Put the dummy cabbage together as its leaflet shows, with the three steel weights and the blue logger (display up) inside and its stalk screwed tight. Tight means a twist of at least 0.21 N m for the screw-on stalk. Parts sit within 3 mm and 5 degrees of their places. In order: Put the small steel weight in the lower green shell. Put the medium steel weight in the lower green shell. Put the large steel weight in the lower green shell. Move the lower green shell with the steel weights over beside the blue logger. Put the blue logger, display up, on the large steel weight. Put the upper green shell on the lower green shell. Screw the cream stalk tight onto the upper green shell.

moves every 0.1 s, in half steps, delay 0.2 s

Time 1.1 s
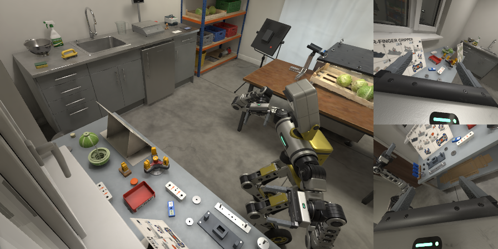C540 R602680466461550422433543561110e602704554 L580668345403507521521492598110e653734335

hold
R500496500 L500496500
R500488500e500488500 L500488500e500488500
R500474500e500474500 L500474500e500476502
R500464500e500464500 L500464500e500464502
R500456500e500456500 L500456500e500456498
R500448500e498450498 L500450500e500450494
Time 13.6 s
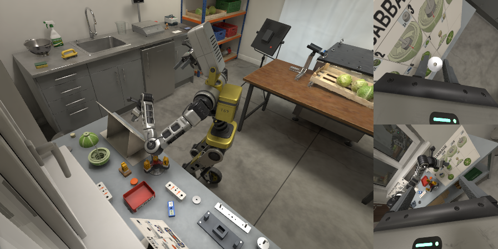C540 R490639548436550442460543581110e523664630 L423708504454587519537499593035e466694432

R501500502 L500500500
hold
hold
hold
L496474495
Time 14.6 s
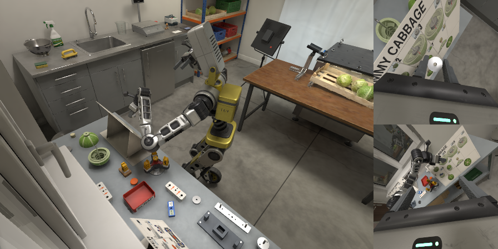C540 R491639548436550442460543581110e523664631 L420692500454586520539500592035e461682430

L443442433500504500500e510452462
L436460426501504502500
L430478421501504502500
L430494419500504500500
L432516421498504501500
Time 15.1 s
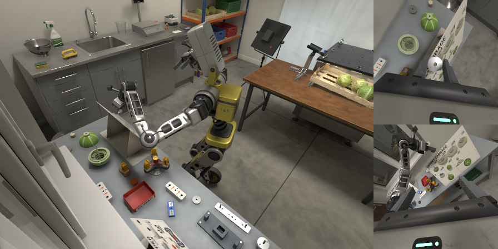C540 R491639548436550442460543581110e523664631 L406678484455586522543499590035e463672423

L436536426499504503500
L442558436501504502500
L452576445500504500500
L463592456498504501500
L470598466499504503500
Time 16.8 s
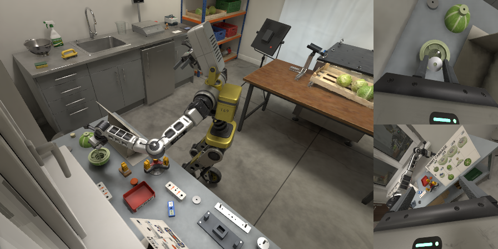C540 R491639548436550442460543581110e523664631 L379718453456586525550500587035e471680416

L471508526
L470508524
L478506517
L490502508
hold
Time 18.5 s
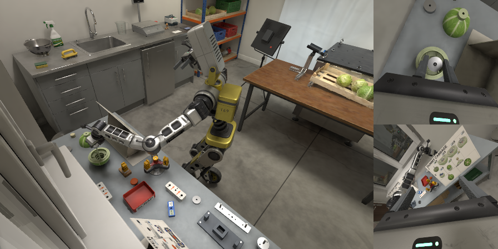C540 R491639548436550442460543581110e523664631 L372723459456586526551500586035e465683425

L502538499
L500550500
L500554500
L501556502
L501554502
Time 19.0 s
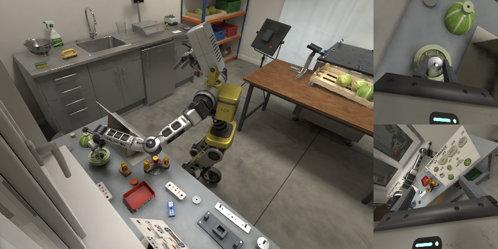C540 R491639548436550442460543581110e523664631 L372733459457586526551500586035e466686426

L500548500
L500538500
L500524500
L502514499500500500514
L500508500500500500506
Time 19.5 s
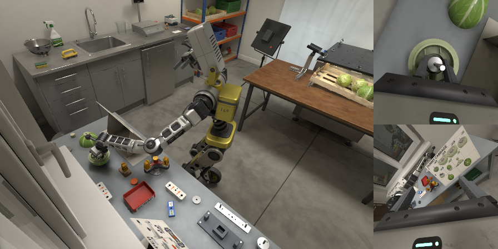C540 R491639548436550442460543581110e523664631 L372745459457586526551500586035e466690429

hold
hold
hold
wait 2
L503478497
L509454495
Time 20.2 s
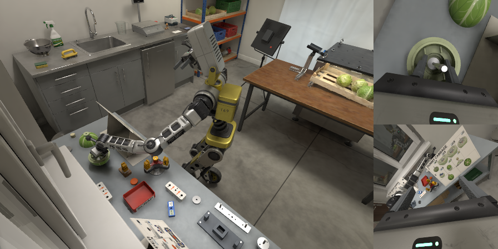C540 R491639548436550442460543581110e523664631 L372746459457586526551500586041e466690429

L524440485
L542440476500498500500
L554444467500494500500
L559450463500488500500
L558460460500478500500
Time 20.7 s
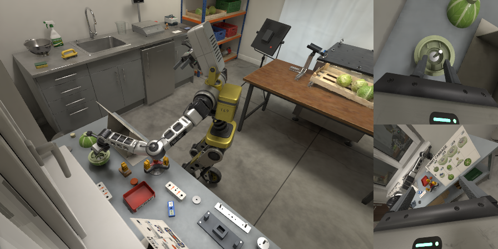C540 R491639548436550441460543581110e523664631 L380731454455586525549501587041e473684416

L557468458501470502509
L559470457501466504500
L561470458501464502500
L559470459501464502500
L559472459501466502512
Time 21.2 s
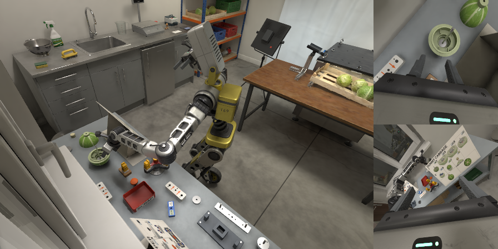C540 R491639548436550441460543581110e523664631 L397721442448585511523501597050e487666400

L561474456501466502500
L561476456503464501500
L558486460503464501500
L552498462501464502500
L547516466499464503500
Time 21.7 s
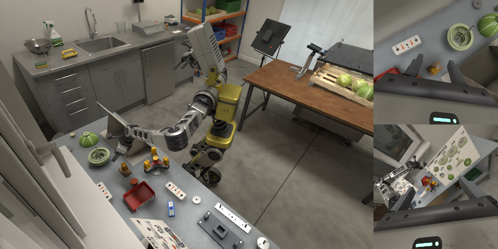C540 R491639548436550442460543581110e523664631 L413715431445583494489500599062e498640397

L542528470499466503500
L531534476499472503500
L522532483499478503500
L512520491500488500500
hold
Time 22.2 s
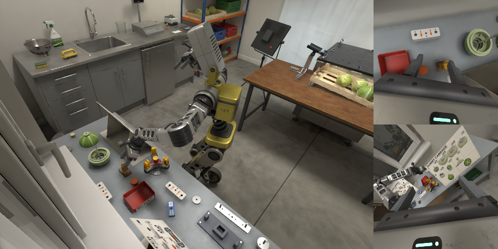C540 R491639548436550442460543581110e523664631 L424722423447582478462500592062e500638397

hold
L500500500500500500500
hold
B498500501
B491500511
B479500528
B468499543
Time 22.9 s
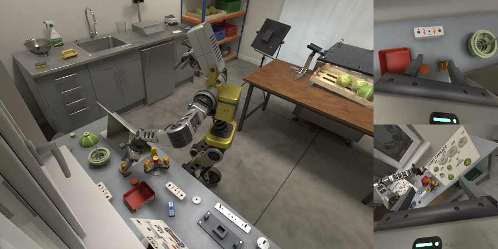C540 R491639548436550441460543581110e523664630 L424722423448582477460500592062e500638396

L505498496 B463498550
B465498546
R498500500 B475499533
L496502503 B489500515
B491500512
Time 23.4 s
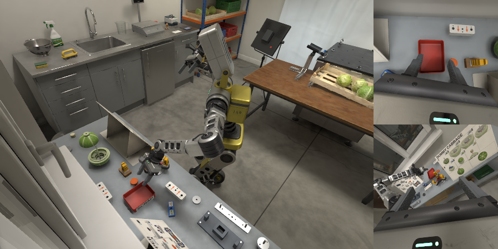C540 R503639532446550432447543573110e521664618 L458722397452582469446500584062e539638383

B480499525
B464499543
L508496497 B454498555
L504498498 B450498559
L500500500 B454498555
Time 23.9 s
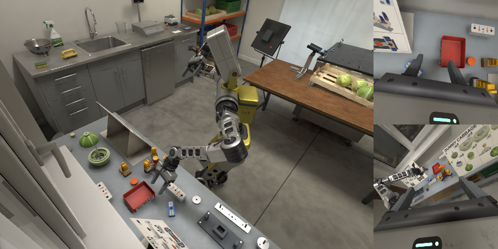C540 R510639524453550427441544568110e521664612 L477723387455582465439500579062e557639380

B463498544
B477499527
L496500502
R494502502 L494502502
R496502502 L494502502
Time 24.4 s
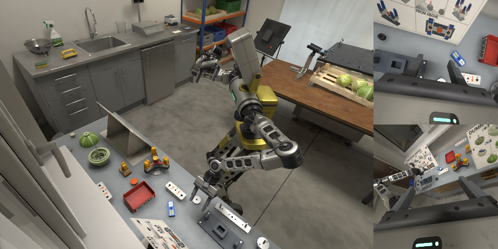C540 R532639510466550420430543556110e525663598 L524722368462582457425500567062e603638377

hold
hold
hold
L501510516500492500500
L503518534500484500500
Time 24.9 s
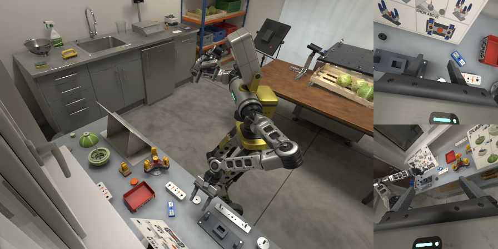C540 R530639510466550420430543557110e525664599 L522722369462582457426500567062e601639376

L504528550500478500500
L505534559500472500500
L505540559500470500500
L506544555500470500500
L506550549498470500500
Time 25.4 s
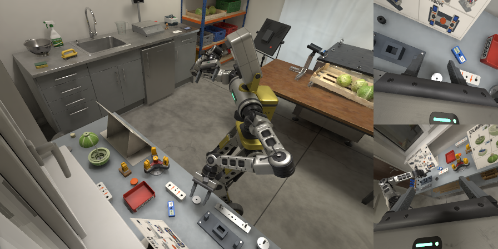C540 R530639510466550420430543557110e525664599 L523728379469582452416500554062e596651374

L505552541498472500500
L504544530500478500500
L502530520500486500500
L501516510500492500500
hold
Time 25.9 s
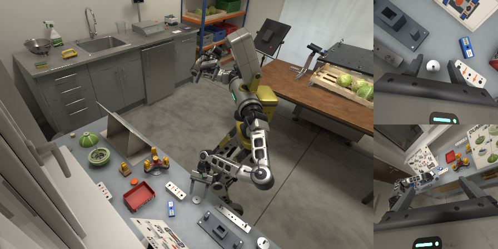C540 R530639510466550420430543557110e525664599 L524741391483582445405500530062e586676376

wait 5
L498500500
hold
hold
hold
L500516500
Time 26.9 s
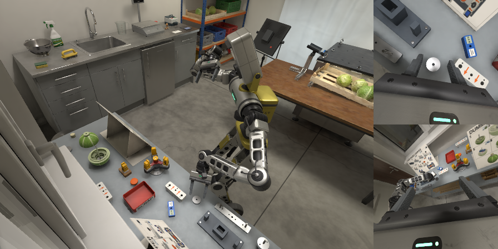C540 R530639510466550420430543557110e525664599 L524743392485582445404500526062e585679377

L500532500
L502542498
L502546500500502500500
L500540500
L500530500
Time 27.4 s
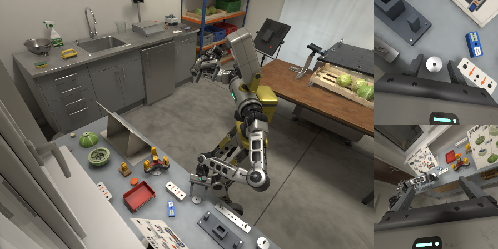C540 R530639510466550420430543557110e525664599 L524752392485582445404500527062e585683379

L500518502
L500510500500500500460
L500506500500500500460
L500504500500500500460
L500502500500500498490
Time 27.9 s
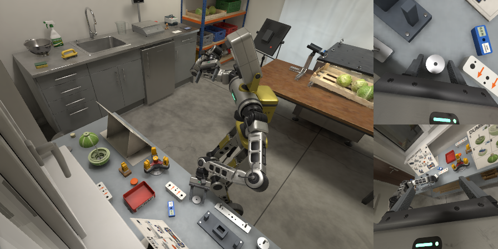C540 R530639510466550420430543557110e525664599 L524756392484582445404500527046e585686380

L500504500500500498490
L500504500500500500490
hold
hold
hold
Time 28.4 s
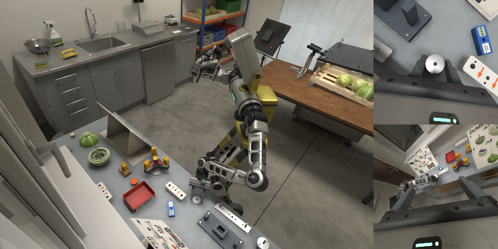C540 R530639511466550420430543557110e525664599 L524756392484582444404500527045e585686380

L500476498
L500448496
L497418488500506500500
L499402482500512500500
L498394476500516500500
L496394474500516500500
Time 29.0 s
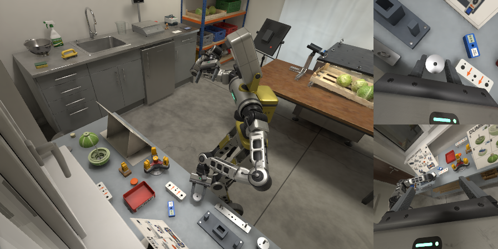C540 R530639510466550420430543557110e525664599 L524740390482582446405500532045e587675376

L496394474500516500500
L498392474500516500500
L498392474500516500500
L498394474500516500500
L496394474500516500500e549438516
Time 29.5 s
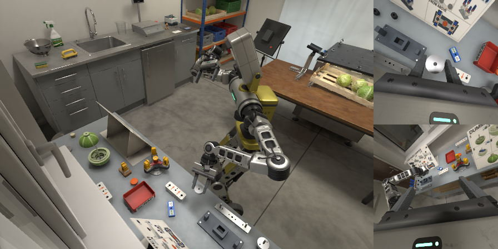C540 R530639510466550420430543557110e525664599 L523711383474582449411500546045e598648374

L496394472500516500500e549454518
L498394472500516500500
L498396474498516500500
L496404474498516500500
L496422472500516500500
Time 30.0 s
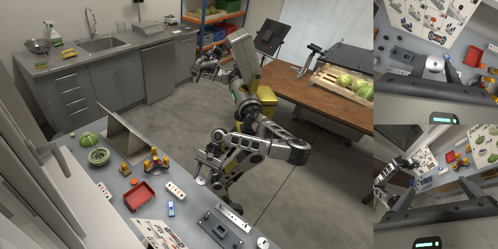C540 R530639510466550420430543557110e525664599 L523681375466582454420500559045e610635379

L498462470500512500500
L498498472500508502500
hold
L500502496
hold
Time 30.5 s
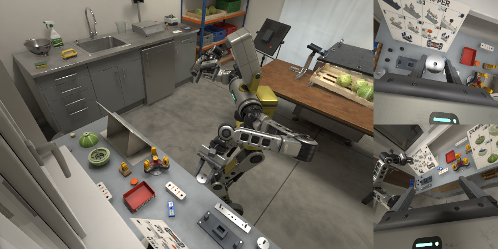C540 R530639510466550420430543557110e525664599 L522672369461582458426500567045e614634380

hold
hold
B504500495
B510500487
B516500478
B522499469
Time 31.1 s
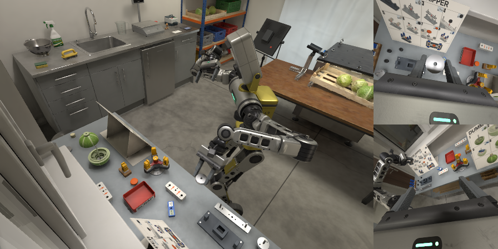C540 R530639511465550420430543557110e525664599 L520672369461582458426500568045e613634380

L498500502 B528499461
B533499454
R498500502 B538498446
L498498500 B543497440
L498498502 B547497434
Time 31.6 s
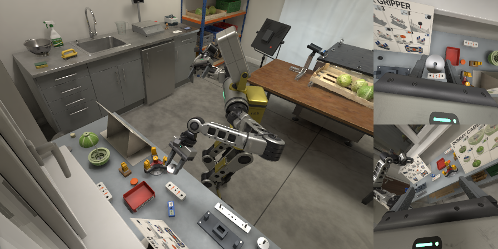C540 R515639524453550427441543568110e525664612 L481672386455582465439500579045e574634381

B550497429
B553497426
L501498502 B555496423
L499498503 B556496421
B556495420
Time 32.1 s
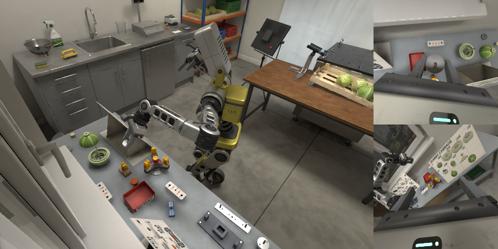C540 R495639550434550443462543582110e529664631 L425672426447582479463500593045e513634396

B556495420
B555496422
B554497424
B552497427
B549497432
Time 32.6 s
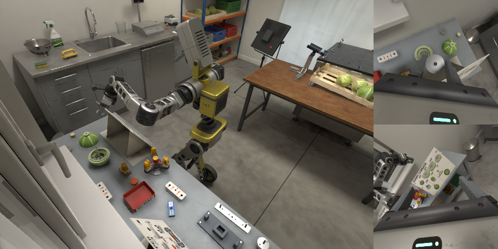C540 R484639580421550463486543589110e537664648 L382672480443582494489500599045e464634423

B545497437
B540497443
L503498497 B535498449
B530499457
B525500465
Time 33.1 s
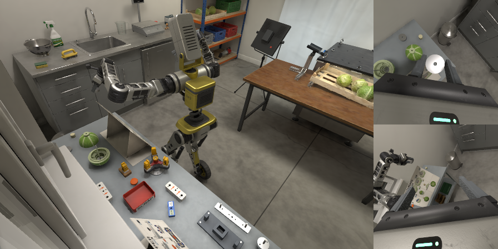C540 R481639611415550485509543590110e552664663 L357672541443582509516500599045e417634470

B519500473
B513500482
R499500497 L500498496 B506500491
R499500497 B504500502
B510500515
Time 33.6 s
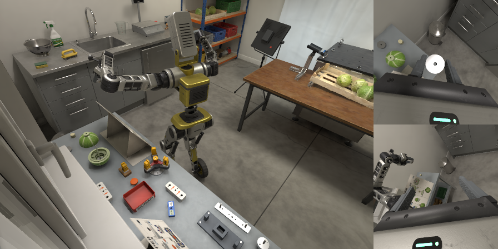C540 R482639622414550493518543588110e557664667 L352672563444582514525500597045e405634487

B520500529
L499502502 B530501542
B539502554
L498500499 B545503563
R497500500 B548503568
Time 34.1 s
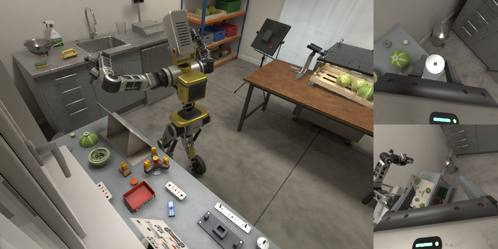C540 R467639628415550482506543590110e536664683 L346672553443582507512500599045e408634484

L499500499 B550503571
R499500499 B550503571
B547503568
B543503562
B537502553
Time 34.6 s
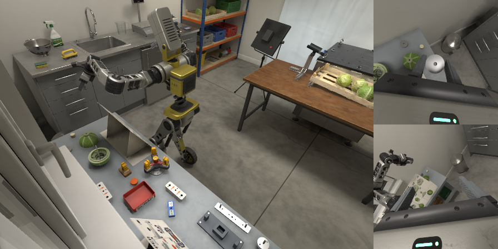C540 R435639635422550462484543589110e494663703 L335672533443582493488500599045e413633482

B529501542
L501498502 B519501529
R504498500 B509501514
R504498500 L501498502
hold
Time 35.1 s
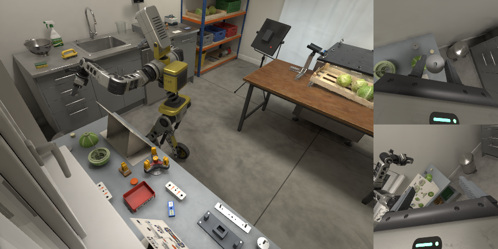C540 R412639634430550449470543585110e454664712 L331673517445582484472500596045e417634480

hold
hold
L501496497500498500500
L505480493500490500500
L510468484500478500500
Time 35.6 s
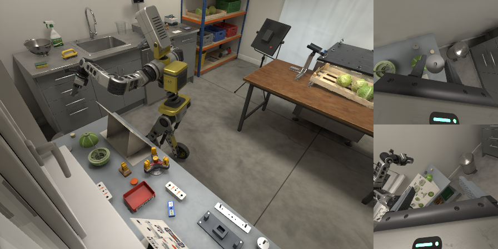C540 R413639634429550450470543585110e455663712 L332672518445582484472500596045e416634480

L511476469500470500500
L513490455500466500500
L516512444500464500500
L517532437500464500500
L516540435498466501500
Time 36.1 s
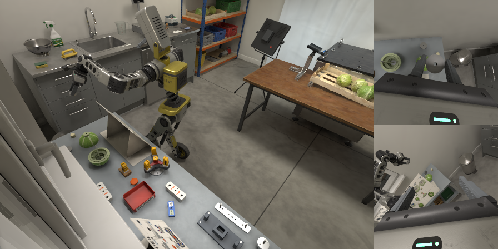C540 R413639634429550450470543585110e455663712 L335669508452582469446499584045e418631480

L519542436498466501500
L523542439500464500500
L526542442500464500500
L532542443499464498500
L536542448499464498500
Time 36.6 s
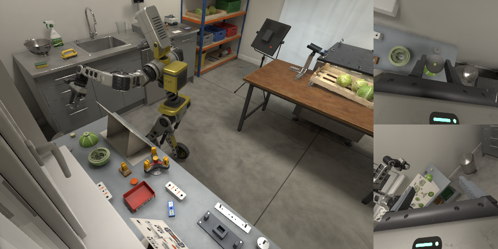C540 R413639634429550450470543585110e455663712 L340679492463582456423499564045e422629480

L541542452500466500500
L545542457498466501500
L550542461498464501500
L553542464500464500500
L556542464500466500500
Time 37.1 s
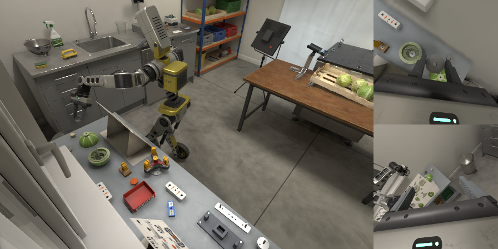C540 R413639634429550450470543585110e455663712 L352693477481581445405499531045e426626481

L558542468500466500500
L555544472499464498500
L550548474499464498500
L539556480500464500500
L529558487500466500500
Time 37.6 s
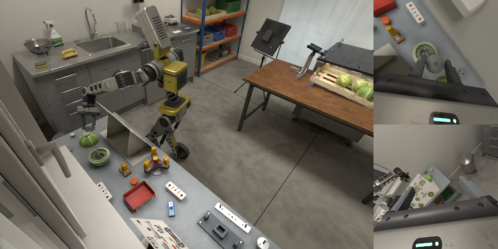C540 R413639634429550450470543585110e455663712 L367706468501581442400500498045e427626481

L518552495500472500500
L509542500500480500500
L503522501500490500500
hold
L500498500
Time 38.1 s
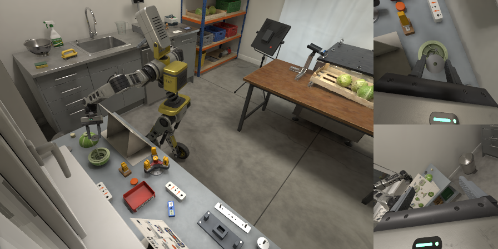C540 R413639634429550450470543585110e455663712 L372718467514581444403499475045e420631480

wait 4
L502498499
hold
hold
hold
L503502487
L507504474e510502497
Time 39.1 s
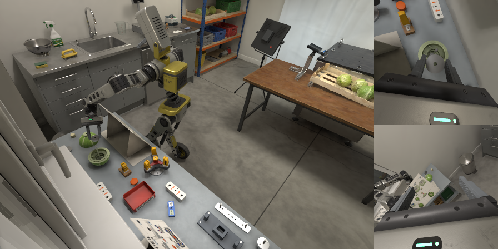C540 R413639634429550450470543585110e455663712 L372718466514581444403499475045e420631480

L511506465
L511506465
L509504469
L506502477
L504500487
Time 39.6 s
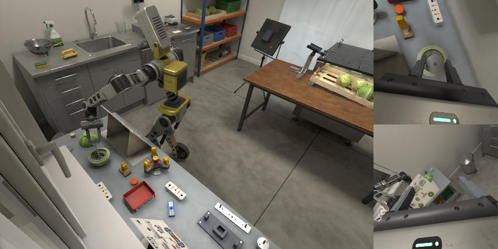C540 R413639634429550450470543585110e455663712 L374719459514581444403500475045e423630480

hold
hold
hold
L498506501
L498512501
L500512500
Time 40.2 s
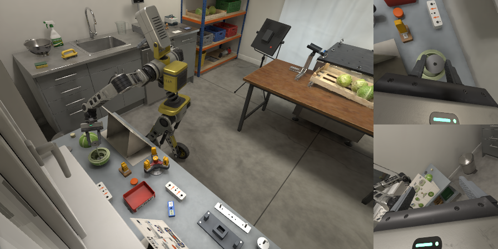C540 R413639634429550450470543585110e455663712 L375720456514581444403499475045e423630480

L500510500
L500506500
hold
hold
L500518500
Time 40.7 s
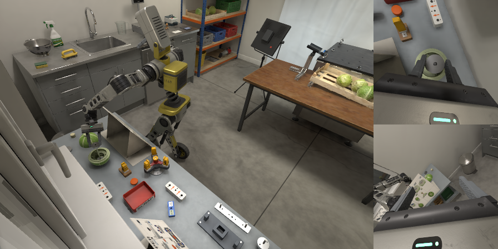C540 R413639634429550450470543585110e455663712 L375723456514581444403499475045e421631479

L500536500
L500544500
L501546502
L501548502
L500548500
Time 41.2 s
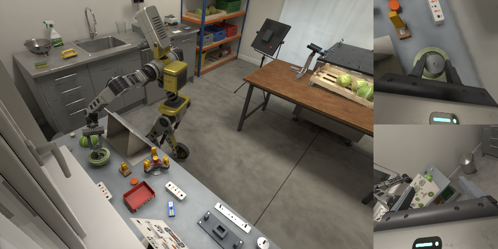C540 R413639634429550450470543585110e455663712 L375729456514581444403500475045e418634479

L500542500
L501532502
L500522500
L500512500500500500514
L501506502500500500506
